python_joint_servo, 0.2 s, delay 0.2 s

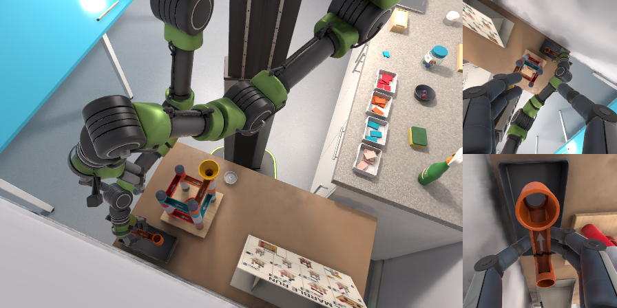R joints 33 9 74 26 -49 159, 521 -425 916, 4 22 -97, -95 30 3, 21, tips 0 -18 145, 12 20 146, -12 20 146. L joints -48 70 61 21 -99 151, 525 -326 1468, 3 5 -100, 7 -100 -4, 51, tips 0 35 145, 12 -34 146, -12 -34 147. Torso joints 843. Base. Camera 736 -95 2065, -45 1 -89, -3 100 3
right.servo_j([0.567, 0.155, 1.284, 0.445, -0.864, 2.768])
right.gripper.move(0.021)
right.move_thumb(0.000, -0.018, 0.145)
right.move_index(0.012, 0.020, 0.146)
right.move_middle(-0.012, 0.020, 0.146)
left.servo_j([-0.843, 1.229, 1.073, 0.365, -1.728, 2.637])
left.gripper.move(0.051)
left.move_thumb(0.000, 0.035, 0.145)
left.move_index(0.012, -0.034, 0.146)
left.move_middle(-0.012, -0.034, 0.147)
torso.move(0.843)
base.move(0.000, 0.000, 0.000)

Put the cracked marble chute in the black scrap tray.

right.servo_j([0.555, 0.178, 1.223, 0.393, -0.818, 2.832])
right.gripper.move(0.006)
right.move_thumb(0.000, -0.005, 0.140)
right.move_index(0.012, 0.006, 0.142)
right.move_middle(-0.012, 0.008, 0.142)
left.servo_j([-0.844, 1.228, 1.075, 0.365, -1.729, 2.639])
left.gripper.move(0.052)
left.move_middle(-0.012, -0.034, 0.146)
